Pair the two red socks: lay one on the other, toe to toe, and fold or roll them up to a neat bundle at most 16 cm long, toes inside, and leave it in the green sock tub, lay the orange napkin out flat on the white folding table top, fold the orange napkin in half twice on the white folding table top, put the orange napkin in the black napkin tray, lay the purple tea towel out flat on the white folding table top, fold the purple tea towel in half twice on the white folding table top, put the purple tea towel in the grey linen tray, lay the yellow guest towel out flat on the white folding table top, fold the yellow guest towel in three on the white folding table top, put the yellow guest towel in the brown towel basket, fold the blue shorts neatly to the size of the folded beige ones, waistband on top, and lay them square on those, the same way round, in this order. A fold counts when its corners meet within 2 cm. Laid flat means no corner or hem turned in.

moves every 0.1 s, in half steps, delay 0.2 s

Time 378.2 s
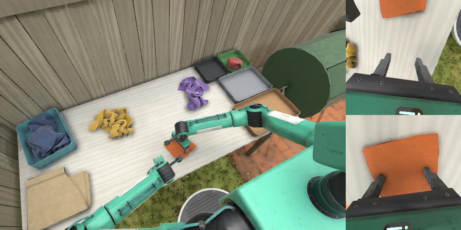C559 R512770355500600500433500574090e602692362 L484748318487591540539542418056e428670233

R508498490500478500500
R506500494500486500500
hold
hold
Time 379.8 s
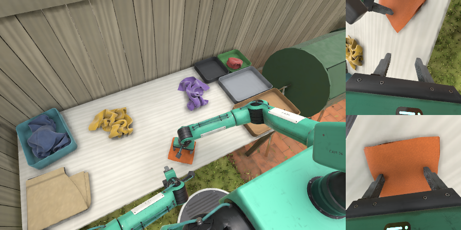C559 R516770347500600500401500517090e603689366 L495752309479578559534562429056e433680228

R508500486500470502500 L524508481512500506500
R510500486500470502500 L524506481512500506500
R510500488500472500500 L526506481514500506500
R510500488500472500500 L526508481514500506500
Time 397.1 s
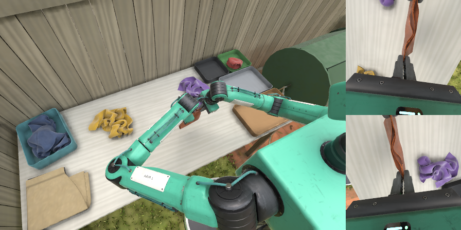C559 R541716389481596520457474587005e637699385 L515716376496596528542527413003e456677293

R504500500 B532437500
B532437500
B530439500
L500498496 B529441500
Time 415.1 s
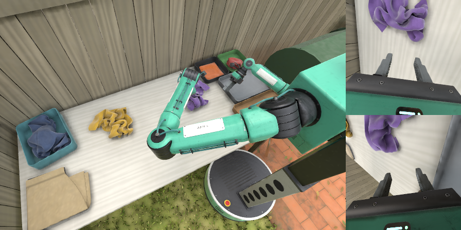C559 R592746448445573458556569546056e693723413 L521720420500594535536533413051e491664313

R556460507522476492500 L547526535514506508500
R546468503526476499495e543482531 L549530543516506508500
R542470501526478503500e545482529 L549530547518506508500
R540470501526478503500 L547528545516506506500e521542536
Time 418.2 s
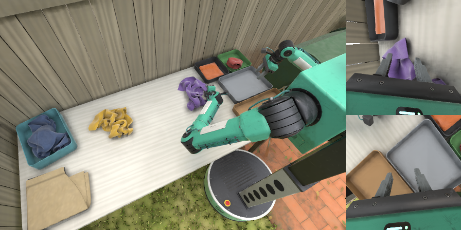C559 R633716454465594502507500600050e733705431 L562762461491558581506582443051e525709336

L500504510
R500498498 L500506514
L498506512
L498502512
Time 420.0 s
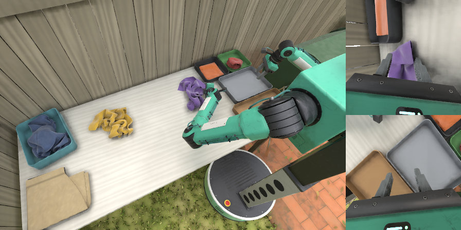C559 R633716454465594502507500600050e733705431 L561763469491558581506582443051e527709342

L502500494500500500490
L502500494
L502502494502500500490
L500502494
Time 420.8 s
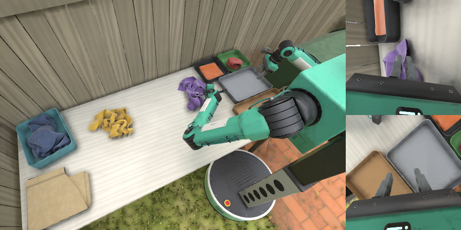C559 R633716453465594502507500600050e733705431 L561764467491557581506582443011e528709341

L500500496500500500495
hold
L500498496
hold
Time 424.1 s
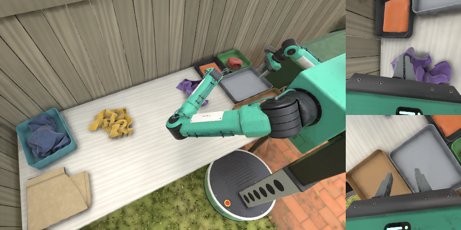C559 R635713452460592499498500600050e736703431 L558729459504577564527561425002e507688345

R508488492500490508500 L486420486498496496500
R506486492500490508500 L484420486496494496500
R508486492500488508500e510498494 L486422484496494496500
R508488494500488508500 L488420482496494496500
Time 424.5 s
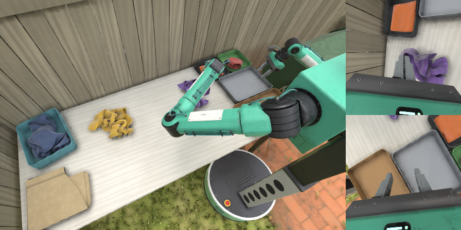C559 R636711451455589495489500599050e741702430 L555712456504578563532558425002e503682345

R506490492498488508500 L490420482498494496500
R504488492498490506500 L496416478498496496500
R504490492498492506500 L501416472500496496500
R502490492500492506500 L501416470500494496500
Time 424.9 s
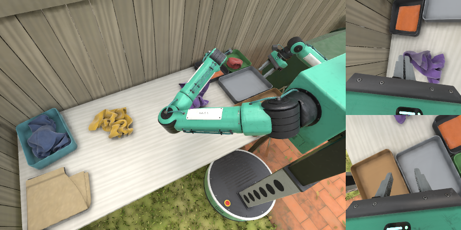C559 R637708450451586490481500598050e744701429 L553695453504579561537556426002e499675345

R502490492500492504500 L501416470500494498500
R504490494498492504500 L503414472502494498500
R504492496498492506500 L505414470502496498500
R504492494498492506500 L503414470500496498500
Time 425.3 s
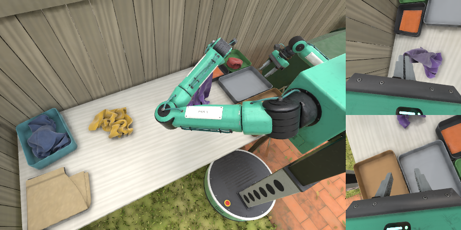C559 R638706449449585486475500597050e745700428 L553677446503579562541555427002e496668346

R504492494498492504500 L501412468500494498500
R502490494498492504500 L503412470500494496500
R502490494500492506500 L505410470500494496500e492452518
R504490494500492506500 L505412472502496498500e494450520
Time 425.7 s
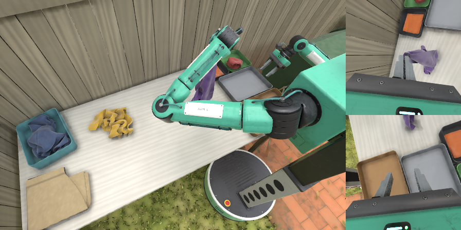C559 R639705448446582482469501595050e746700428 L553659440502578562545555429002e493660349

R504490492498494506500 L505414470502496498500
R504490492498492504500 L505412470500494498500
R502490494498492504500 L503412472500494498500
R502490494498492506500 L503412472500496498500e492426506
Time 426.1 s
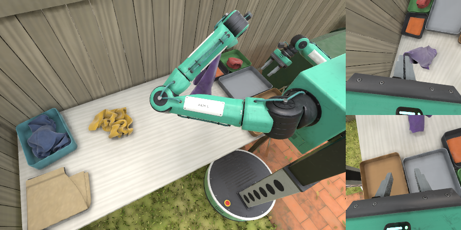C559 R639703447444580478464501593050e747699428 L554640434501578563548555432002e492650352

R502492494498492506500 L505412470502496496500e488408488
R504490492500492504500e498504502 L505410468502494496500e492412486
R504490492500494504500e500498498 L505416470e496424490
L502450482500498498500e498456492
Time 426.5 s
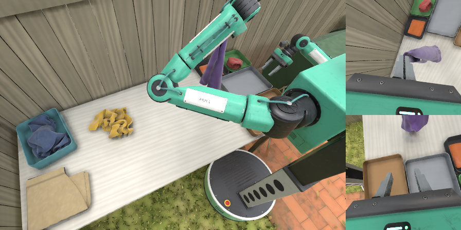C559 R639702446443578473458500591050e748699428 L555621429500577564552554434002e490634354

hold
L500500498
hold
hold
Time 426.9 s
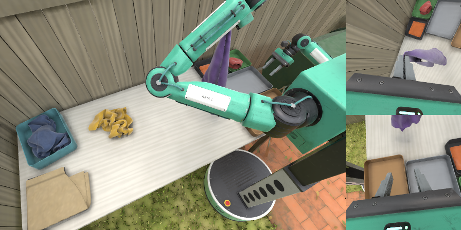C559 R640701446442577472456500590050e748698427 L555613426500577563553554435002e490623352

hold
hold
hold
hold
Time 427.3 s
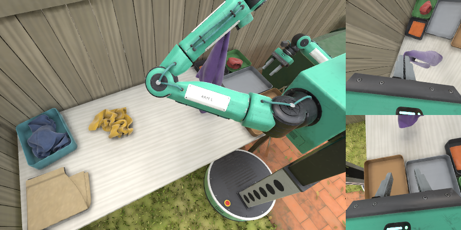C559 R640701446442577472456500590050e748699427 L555613426500577564553554435002e490623352

hold
hold
hold
hold
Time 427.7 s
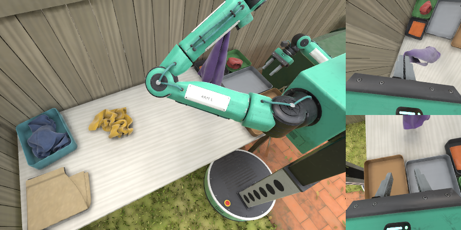C559 R640701446442577472456500590050e748699427 L555613426500577564553554435002e490623352

hold
hold
hold
hold
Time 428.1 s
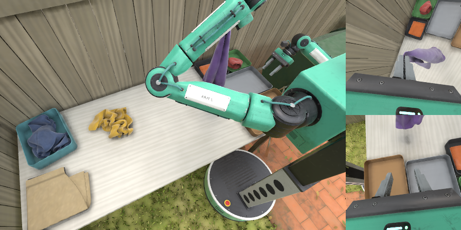C559 R640701446442577472456500590050e748699427 L555613426500577564553554435002e490623352

hold
hold
hold
hold
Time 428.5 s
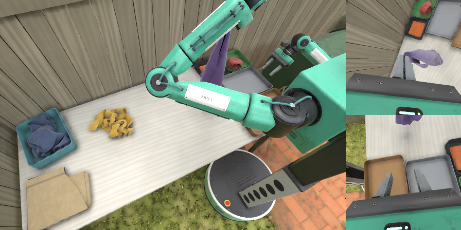C559 R640701446442577472456500590050e748699427 L555613426500577564553554435002e490623352

hold
hold
hold
hold
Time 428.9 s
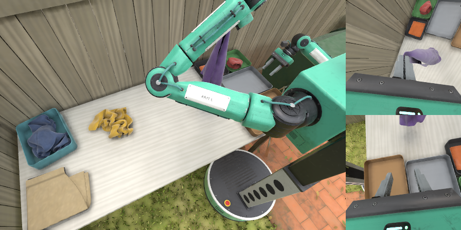C559 R640701446442577472456500590050e748699427 L555613426500577564553554435002e490623352

hold
hold
hold
hold
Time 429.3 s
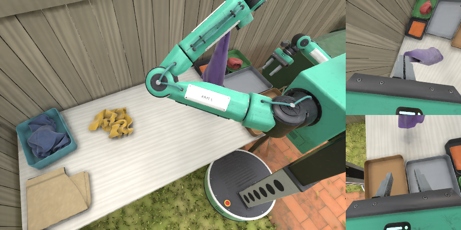C559 R640701446442577472456500590050e748699427 L555613426500577564553554435002e490623352

hold
hold
hold
hold
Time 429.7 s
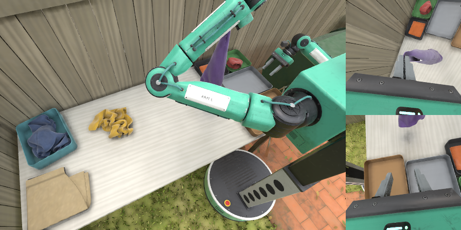C559 R640701446442577472456500590050e748699427 L555613426500577564553554435002e490623352

B499502500
B497509500
R500498496500498500500 B494519500
B490529500
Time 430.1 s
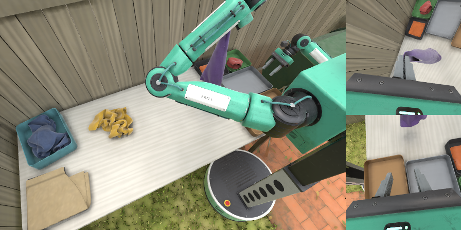C559 R639701445442577472456500590050e748699427 L555613426500577563553554435002e490623352

B487538500
B484546500
B482553500
B480558501
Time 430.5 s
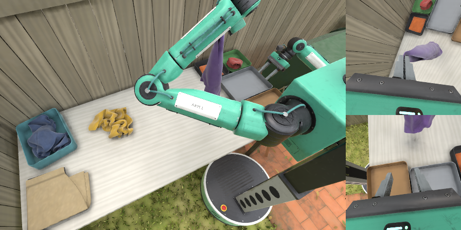C559 R629701435442577471455500590050e739699419 L545613415500577563553554435002e481623343

B479562501
B478565500
B478565500
B478564501
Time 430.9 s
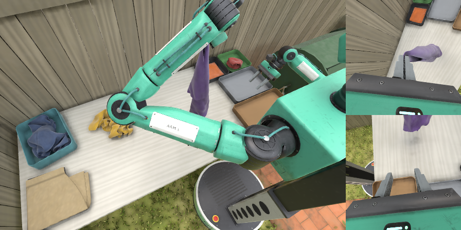C559 R610701417442576471455500589050e721698401 L526613397500577563553554435002e463623325

B478561501
B480558500
B482552500
B485545500
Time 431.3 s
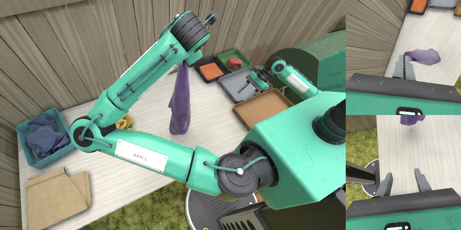C559 R590701396443577471455500589050e701698380 L505613376500577564554554435002e443623304

B487537500
B491528500
B494518500
B497508500
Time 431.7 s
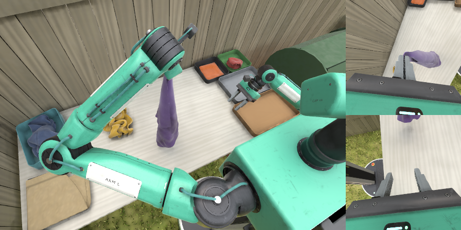C559 R576700382443577471455500589050e686699366 L491613362500577564554554435002e428623290

hold
hold
hold
hold
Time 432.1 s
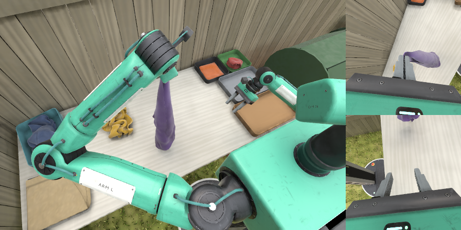C559 R574701380443577471455500589050e683698362 L490613360500577563554554435002e424623287

hold
hold
hold
hold
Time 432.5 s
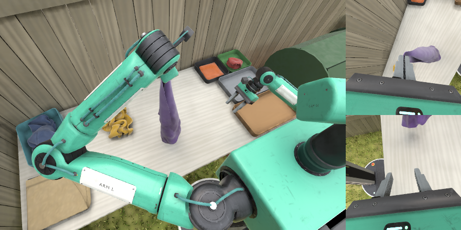C559 R574701380443577471455500589050e683699362 L489613360500577564554554435002e424623286

hold
hold
hold
hold
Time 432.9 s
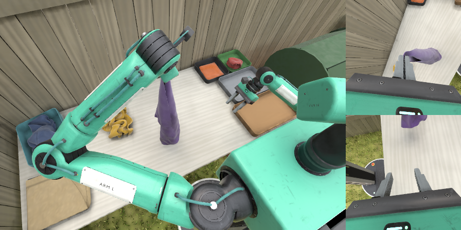C559 R574701380443577471455500589050e683699362 L490613360500577563554554435002e424623286

hold
hold
hold
hold
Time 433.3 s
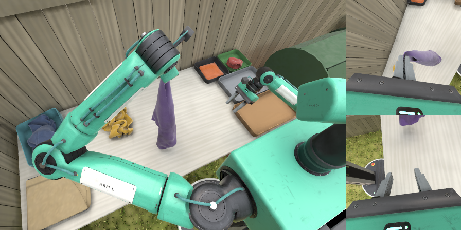C559 R574701380443577471455500589050e683698362 L490613360500577564554554435002e424623286

hold
hold
hold
hold
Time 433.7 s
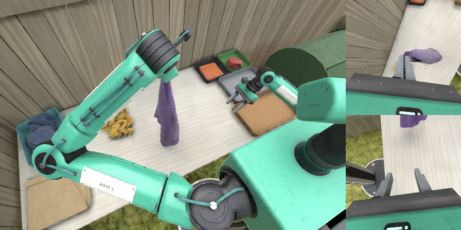C559 R574701380443577471455500589050e683698362 L490613360500577564554554435002e424623286

hold
hold
hold
hold
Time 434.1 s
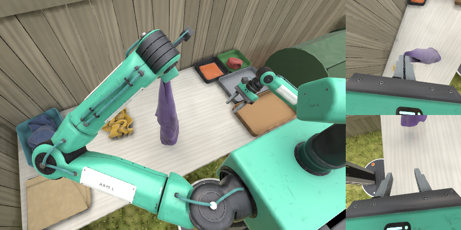C559 R574701380443577471455500589050e683698362 L490613360500577564554554435002e424623286

hold
hold
hold
hold
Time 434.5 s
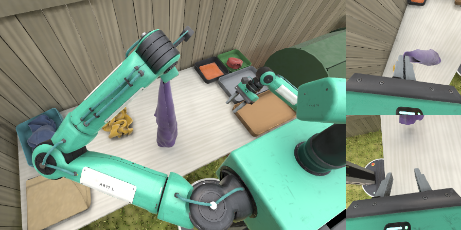C559 R574701380443577471455500589050e683698362 L490613360500577564554554435002e424623286

hold
hold
hold
hold
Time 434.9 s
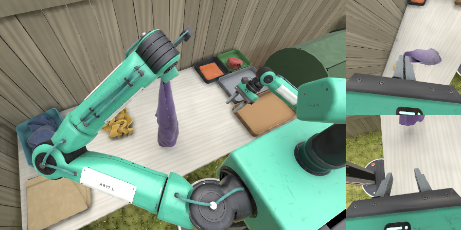C559 R574701380443577471455500589050e683698362 L490613360500577564554554435002e424623286

hold
hold
hold
hold
